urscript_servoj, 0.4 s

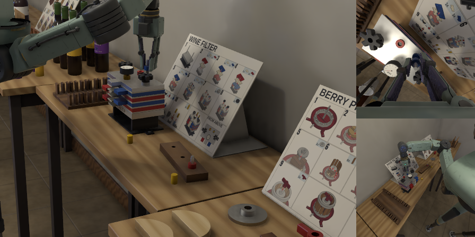R joints 35 113 -75 110 -63 95 10, 608 188 200, 0 0 -100, 94 -33 0, 20. Torso joints 591. Base. Camera 664 -1548 655, 2 94 -34, 100 -1 3
servoj([0.6023, 1.9658, -1.3067, 1.9245, -1.1040, 1.6638, 0.1681])
rq_move(212)
set_torso([0.591])
set_base([0.000, 0.000, 0.0000])

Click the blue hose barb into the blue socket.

servoj([0.6048, 1.9608, -1.3127, 1.9306, -1.1112, 1.6579, 0.1673])
rq_move(255)
